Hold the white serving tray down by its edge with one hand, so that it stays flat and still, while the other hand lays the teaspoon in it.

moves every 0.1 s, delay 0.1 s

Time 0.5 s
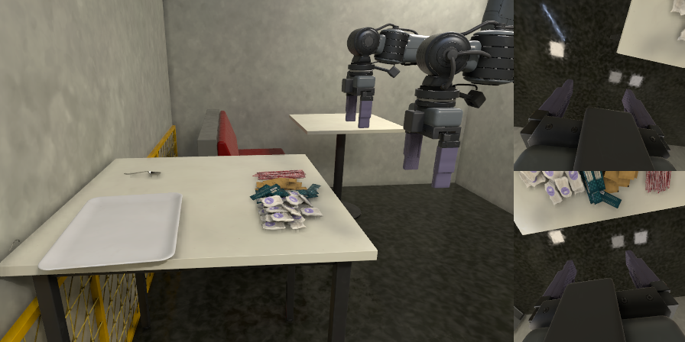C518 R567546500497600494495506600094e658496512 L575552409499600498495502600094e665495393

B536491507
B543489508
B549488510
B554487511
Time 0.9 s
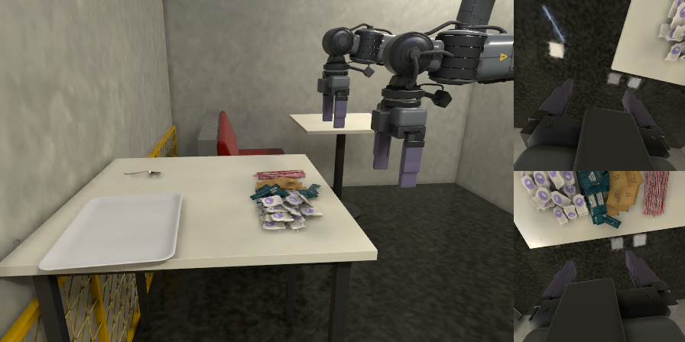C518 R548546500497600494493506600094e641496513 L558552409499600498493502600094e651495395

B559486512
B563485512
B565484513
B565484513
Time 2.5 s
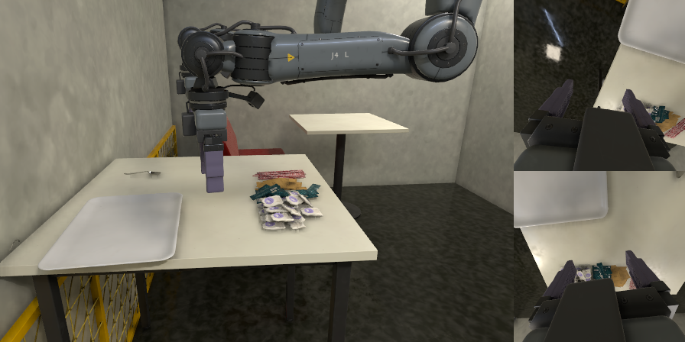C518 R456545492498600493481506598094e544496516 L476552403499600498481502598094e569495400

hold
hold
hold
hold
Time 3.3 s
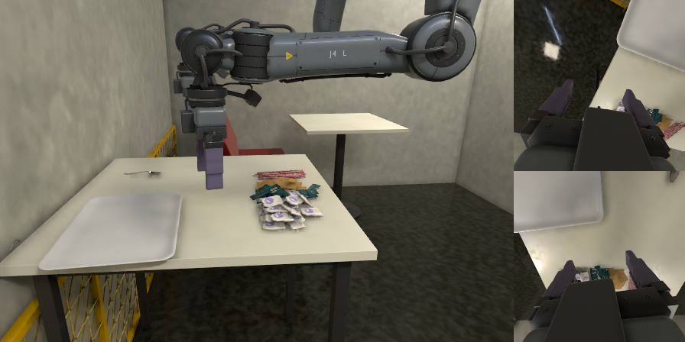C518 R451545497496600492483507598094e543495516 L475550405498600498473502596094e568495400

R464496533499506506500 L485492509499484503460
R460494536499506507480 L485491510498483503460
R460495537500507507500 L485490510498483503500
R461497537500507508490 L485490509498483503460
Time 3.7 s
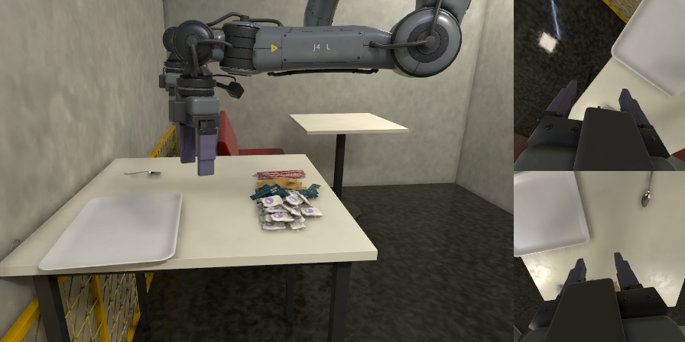C518 R435543512486599492491507599054e534493517 L468546409494600494450502586073e562493399

R461499536500507508500 L487492509498482503460
R461500535500507508496 L488492509497482503460
R460497536500507508500 L487491509497483503463
R460494536500507508500 L486490510497483502500
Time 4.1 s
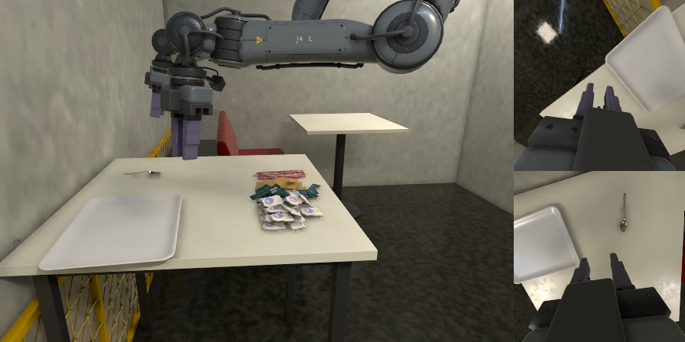C518 R417543528474596493501507600040e523490520 L463542413492599488428502569015e555491397

R459494537501507508500 L485489511497483502500
R460495536501507507500 L484489511497483502500
R465496532501506506500 L485491510497484502500
R470497528501504505500 L487492510498486501500
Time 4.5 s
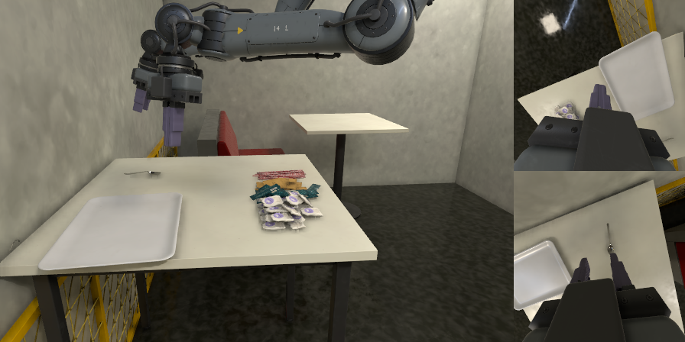C518 R399540544463593497511507599040e509482525 L456538418493598481412503548000e545487398

R477498521500503503500 L489492509499491500500
R483498514500502502500 L490492509499496500500
R491499507 L495495505
L499499501
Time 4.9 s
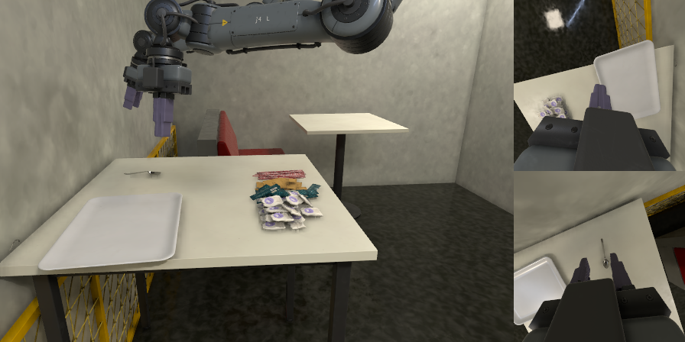C518 R390539552459591499514508599040e499474530 L452534422495598479407503537000e538483401

L500500500500500500500
L500500500
hold
R500503500 L500503500
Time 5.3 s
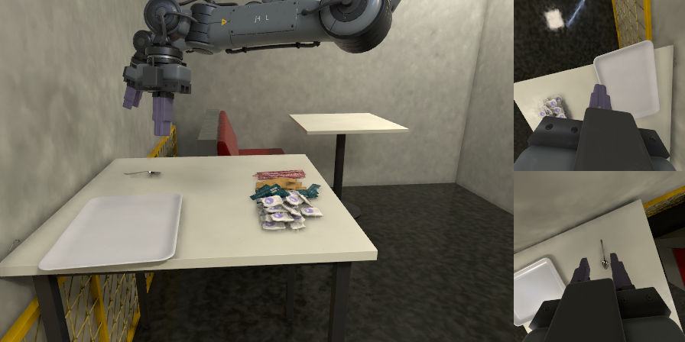C518 R389539553459591499514507599040e499474530 L452534422495598479407503537000e537482402

R500508500e500508500 L500508500e500508500
R500513500e501516500 L500513500e500515499
R501518500e501520500 L501517500e500520499
R500521500e500520500 L500521500e501520500
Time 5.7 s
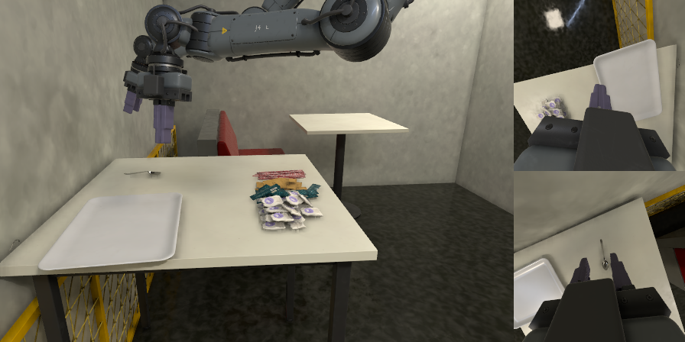C518 R390544553459591499514507599040e499477530 L452539422495598479407503537000e537486402

R500525500e499519500 L500526500e501521502
R500524500e499519500 L500524500e501520502
R500522500e500520500 L500521500e501520501
R499520500e500520500 L500520500e500520500
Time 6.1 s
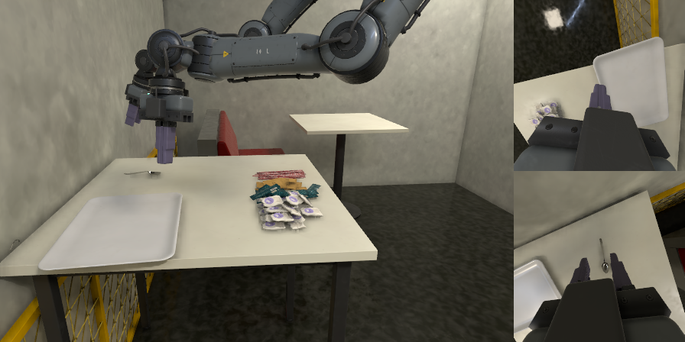C518 R390555553459591499514507599040e498486530 L452550422495598479407503537000e538495402

R500519500e501521500 L500519500e500520500
R500519500e501521500 L500519500e500520500
R500520500e500520500 L500520500e500520500
R500520500e500520500 L500520500e500520500
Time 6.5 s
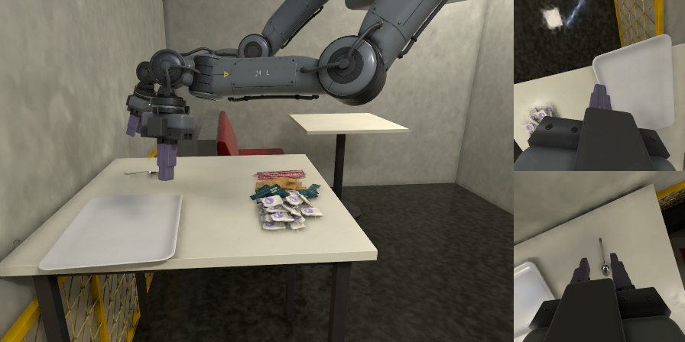C518 R390564553459591499514507599040e498495530 L452558422495598479407503537000e537504402

R500520500e500520500 L500520500e500520500
R500520500e500520500 L500520500e501520500
R500519500e500520500 L500519500e500520500
R500520500e500520500 L500520500e500520500
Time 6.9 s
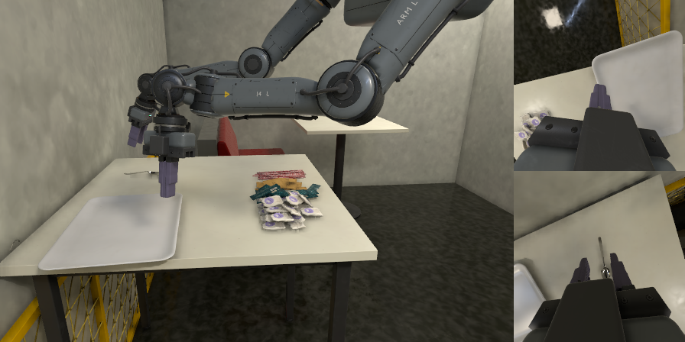C518 R390573553459591499514507599040e498504530 L452568422495598479407503537000e538513402

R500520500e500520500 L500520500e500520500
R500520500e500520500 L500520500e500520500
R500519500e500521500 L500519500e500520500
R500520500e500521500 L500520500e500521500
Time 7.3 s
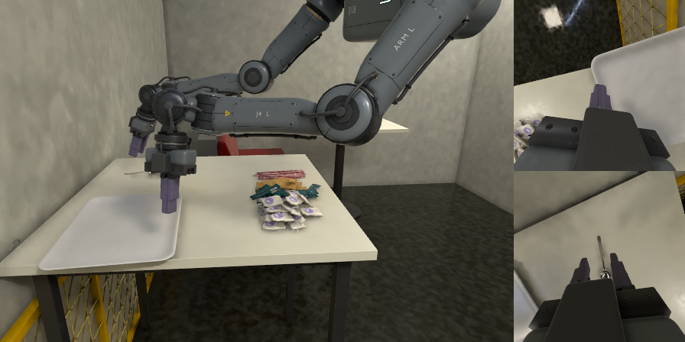C518 R390582553459591499514507599040e498513530 L452577422495598479407503537000e538522402

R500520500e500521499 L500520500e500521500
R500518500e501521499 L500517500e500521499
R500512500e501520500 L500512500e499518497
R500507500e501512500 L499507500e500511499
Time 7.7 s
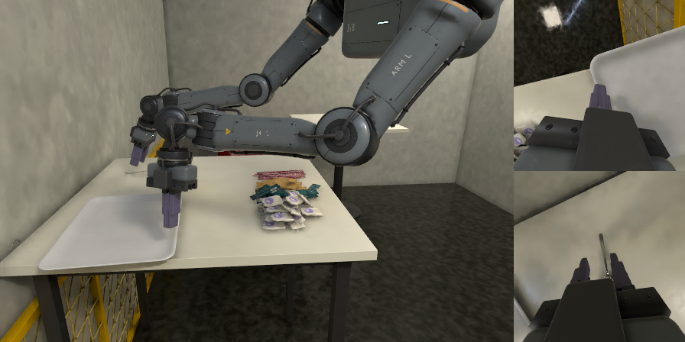C518 R390590553459591499514507599040e498522530 L452585422495598479407503537000e537531402

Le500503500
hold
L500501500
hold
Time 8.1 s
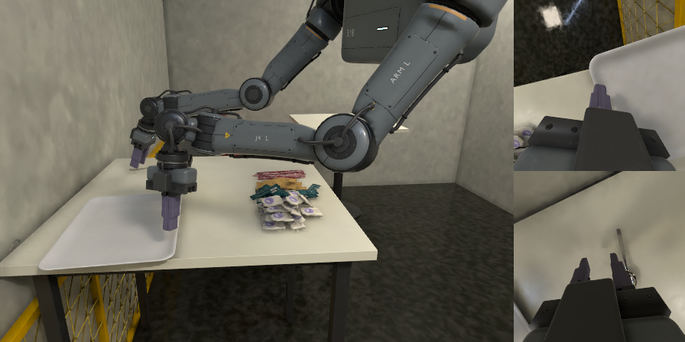C518 R389591553459591499514507599040e499525530 L452585422495598479407503537000e537534401

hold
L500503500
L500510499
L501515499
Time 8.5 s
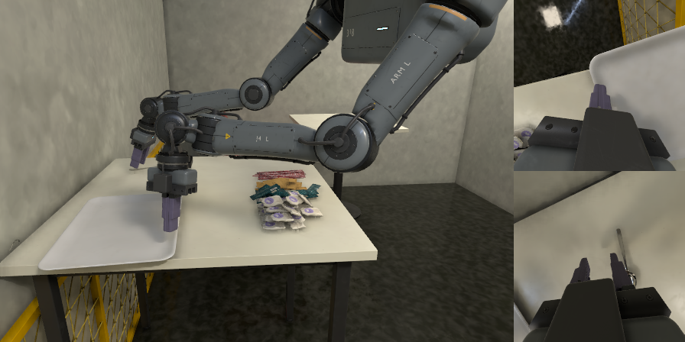C518 R389591553459591499514507599040e499525530 L452587422495598479407503537000e537534402

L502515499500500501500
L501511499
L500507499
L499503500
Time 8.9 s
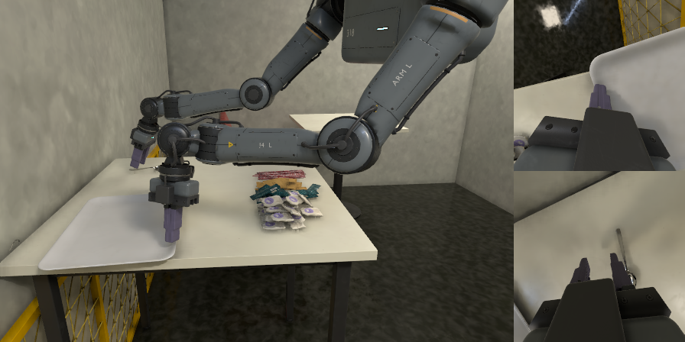C518 R390591553459591499514507599040e499525530 L452592421494597479407502537000e539535403

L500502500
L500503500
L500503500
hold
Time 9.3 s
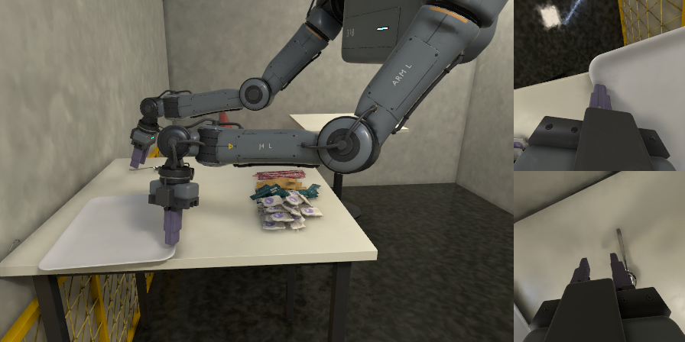C518 R390591553459591499514507599040e499525530 L452594421494597479407502537000e539535404

L500501500
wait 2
R501499507500499500500
R501498515500497500500 L500502500
R502498521500496500500
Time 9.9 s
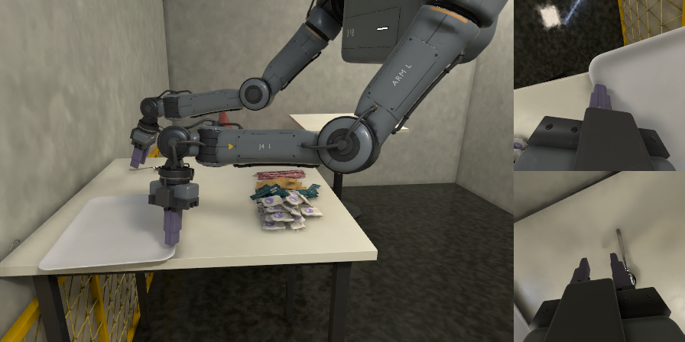C518 R390591554459591499514507599040e499525531 L452594421494597479407502537000e539535404

R502499522500496500500
R503505519500496500500
R502511514500497500492
R502515508
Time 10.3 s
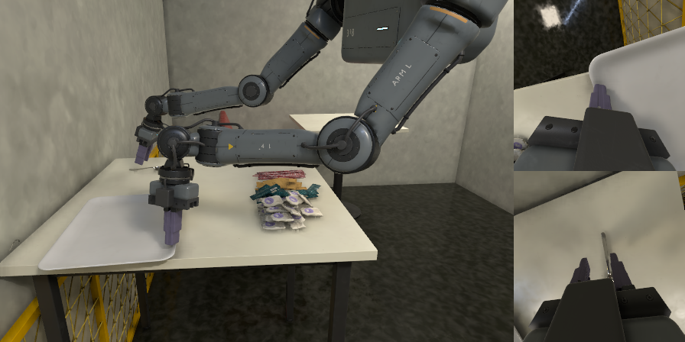C518 R391591562459591496507507599040e498523535 L452594421494597479407502537000e539535404

R501514503500499500486
R501511501
R500507501
hold
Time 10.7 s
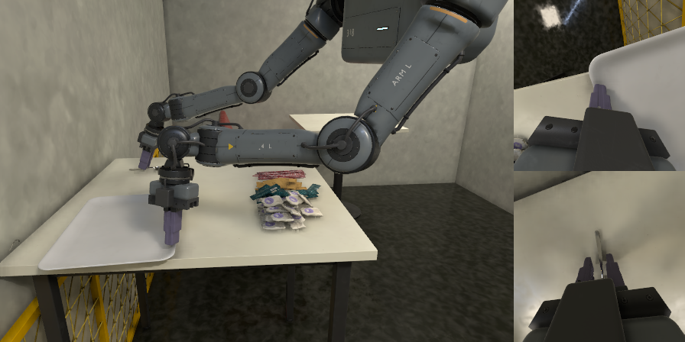C518 R391597565459591495506508600026e496521537 L452594421494597479407502537000e539535404

hold
R500500500500500500474
hold
hold
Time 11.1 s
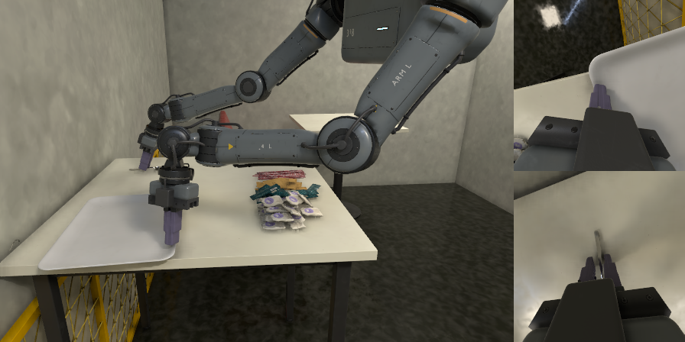C518 R391598565459591495506507600012e496520538 L452594421494597479407502537000e539535404

hold
hold
hold
R501492498
R501483495
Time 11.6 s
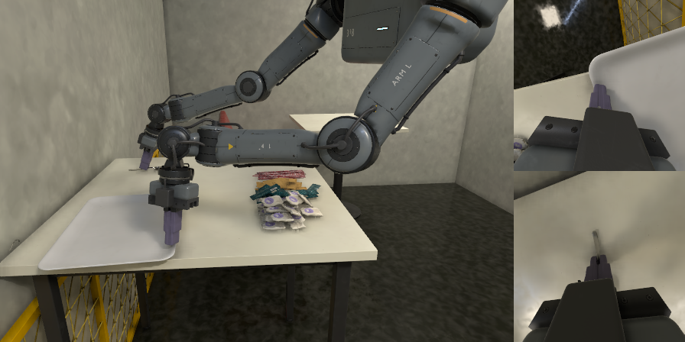C518 R391597565459591495506507600005e496520538 L452594421494598479407502537000e539535404

R502477488500498500500
R503474480500496500500
R505478467500493500500
R507485458500491500500
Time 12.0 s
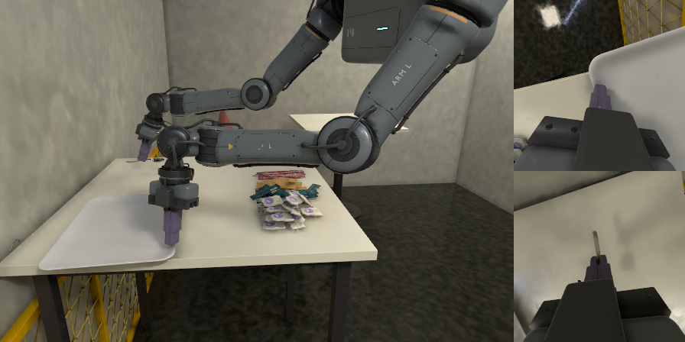C518 R392587557459591494501507600005e500526534 L452594421494597479407502537000e539535404

R509494452500491500500
R510500451500491500500
R510501450500490500500
R509499450500489500500
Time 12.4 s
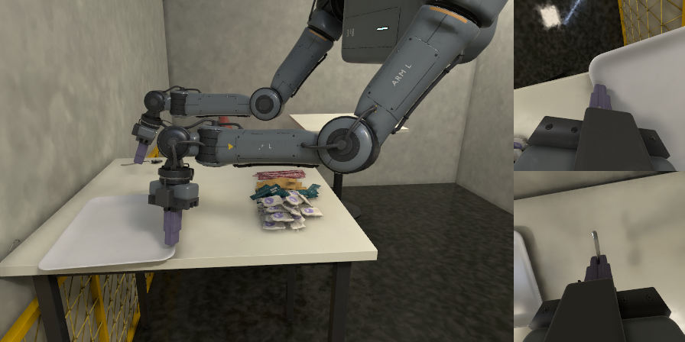C518 R396584536460591489487507599005e506532525 L452594421494598479407502537000e539535404

R508499450500489500500
R509501451500489500500
R509501450500489500500
R509500449500489500500
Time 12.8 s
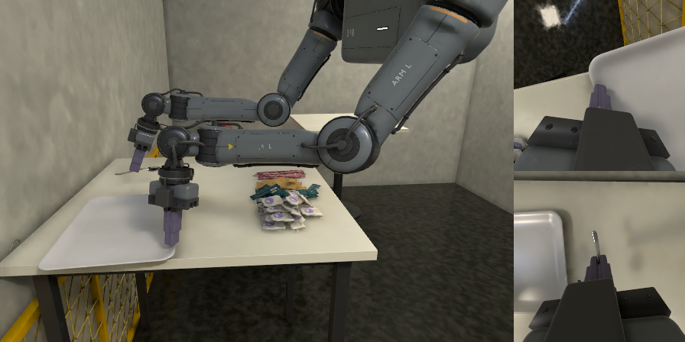C518 R400584513463591482470506595005e511535517 L452594421494598479407502537000e539535404

R510499448499489499500
R510499447499490499500
R509500448500490500500
R509503449500490500500
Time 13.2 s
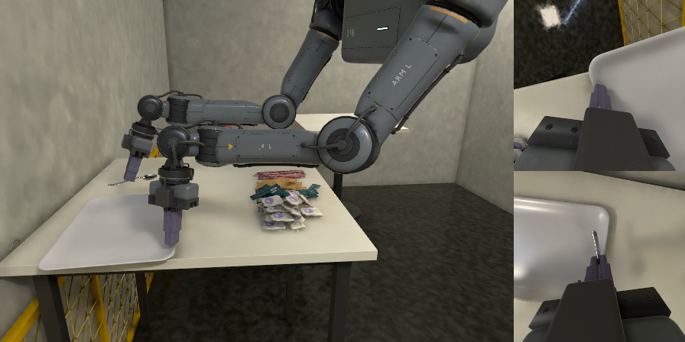C518 R405584489467591476455507589005e513536510 L452594421494598479407502537000e539535404

R510506450500490500500
R511507452500491500500
R509512459500492500500
R507517467499494500500
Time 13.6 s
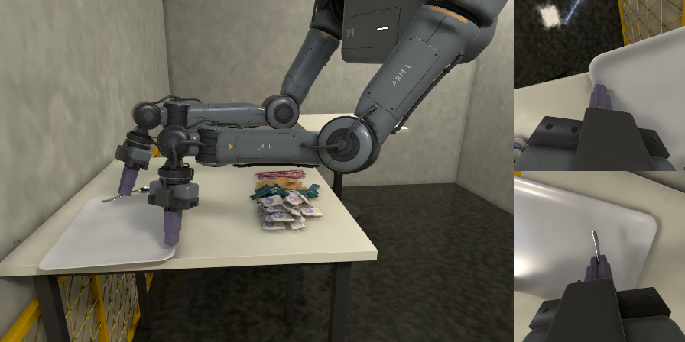C518 R409587467470591472443506582005e514536504 L452594421494598479407502537000e539535404

R505517478499496500500
R504514487
R502508494
hold
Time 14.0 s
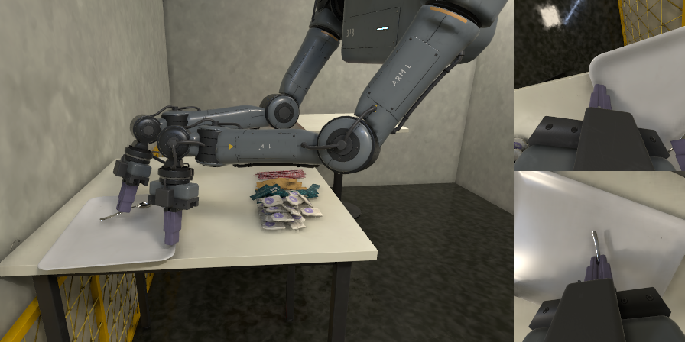C518 R411594458472591470439507579005e514535502 L452594421494598479407502537000e539535404

hold
hold
R501504500
R502508500
R502507501
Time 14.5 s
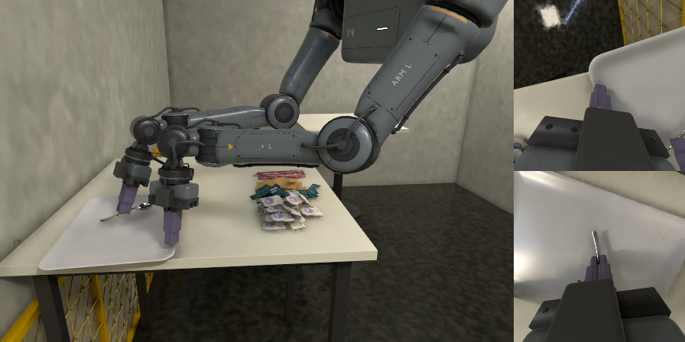C518 R412594458472591470439507579005e514535502 L452594421494598479407502537000e539535404

R501505500500499500516
hold
hold
hold
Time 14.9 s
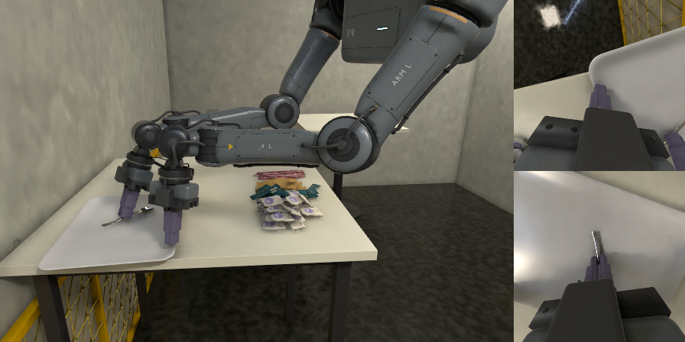C518 R412597458472591470438507578005e514535502 L452594421494598479407502537000e539535404

hold
hold
hold
hold
R501489500
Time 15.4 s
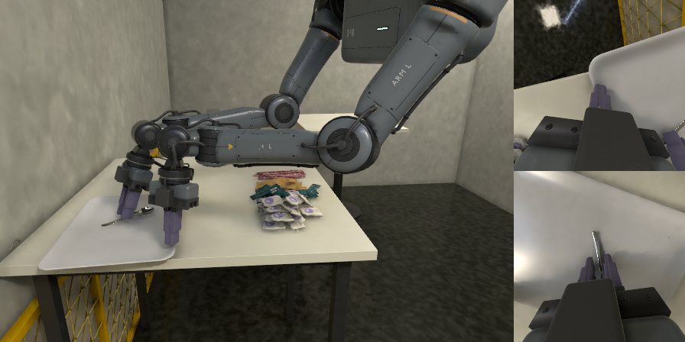C518 R412597458472591470438507578021e514535502 L452594421494598479407502537000e539535404

R502477500
R505467504
R511462509
R519463515
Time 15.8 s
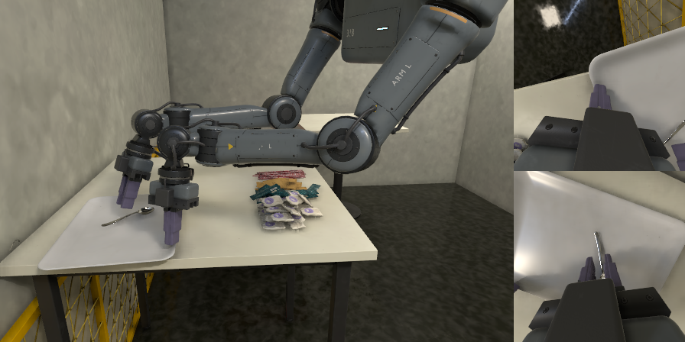C518 R413587459472591470438507578021e516536501 L452594421494597479407502537000e539535404

R524467519
R523473519
R519479514
R511488508
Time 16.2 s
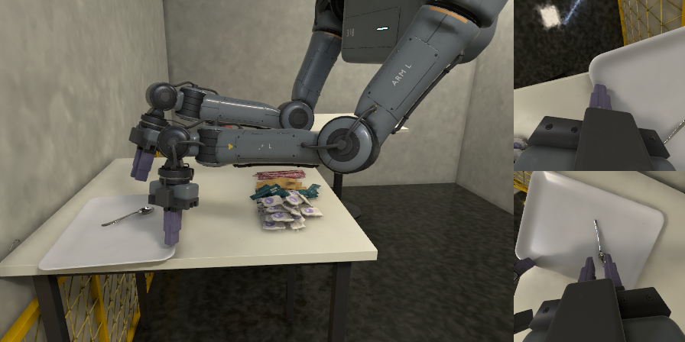C518 R422572466472591470438507578021e525540499 L452594421494597479407502537000e539535404

hold
hold
hold
L502490500
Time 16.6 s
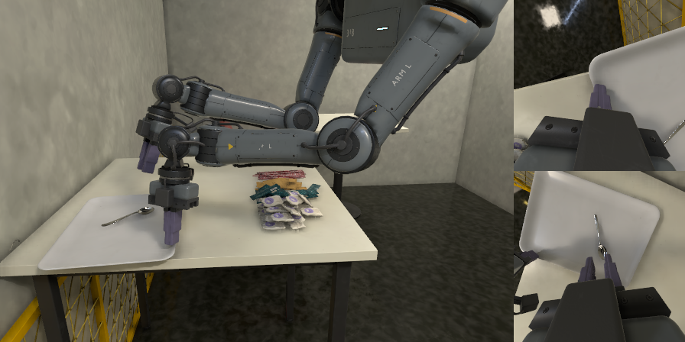C518 R425569468472591470438507578021e527540499 L452594421494597479407502537000e539535404

L504478499501500500500
L507467497504501503500
L514461496508502506500
L523461493511503507500
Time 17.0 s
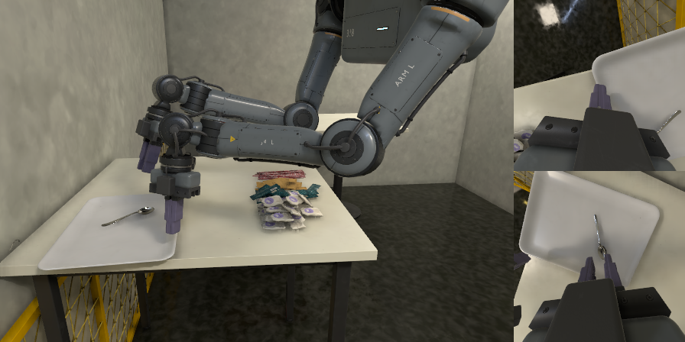C518 R425569468472591470438507578021e527540498 L454585421491598481407499537000e541536399

L528464490512502507500
L525472489510501506500
L519481490507501505500
L510490494
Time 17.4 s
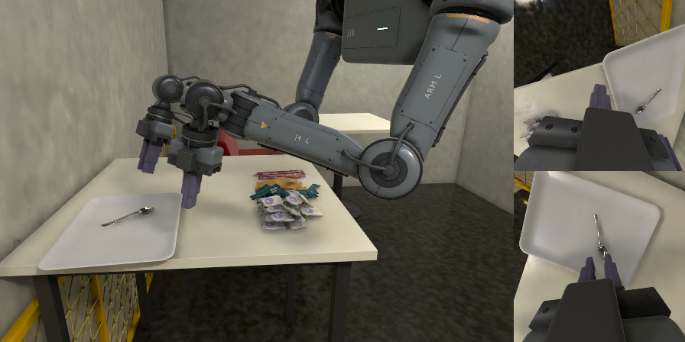C518 R425569468472591470438507578021e527540498 L464569417480598498409483539000e555542392

hold
L499500500500500500500
hold
hold
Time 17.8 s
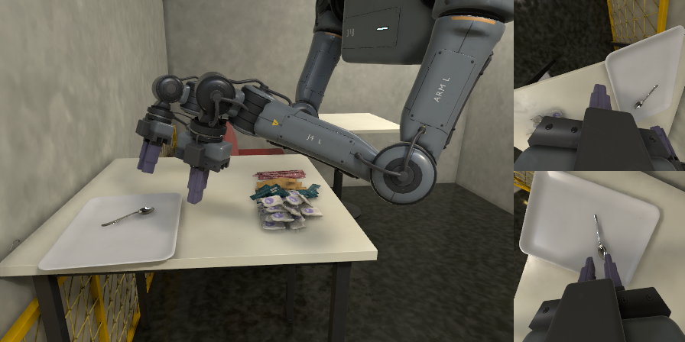C518 R425569468472591470438507578021e527540499 L467567415478598501410479539000e558543392

hold
hold
hold
hold
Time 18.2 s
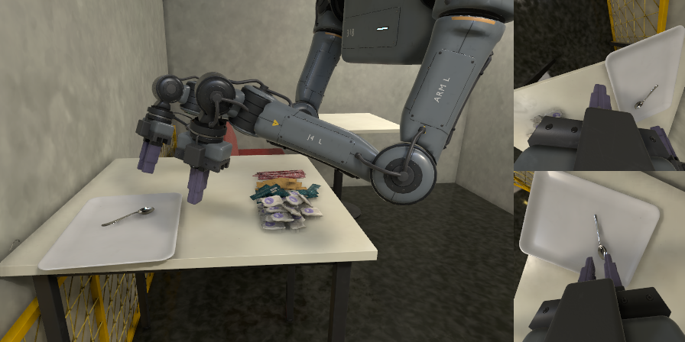C518 R425569468472591470438507578021e527540499 L467567415478598501410479539000e558543392

hold
hold
hold
hold
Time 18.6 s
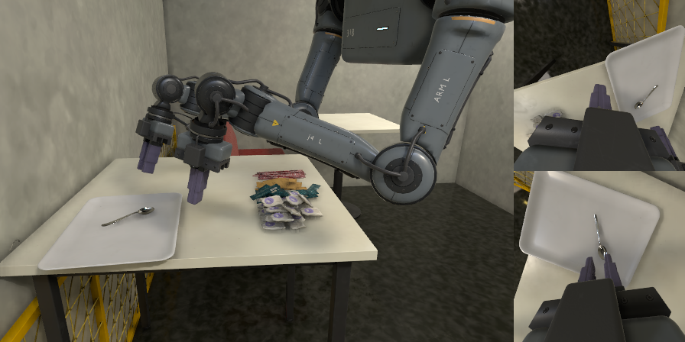C518 R425569468472591470438507578021e527540499 L467567415478598501410479539000e558543392

done
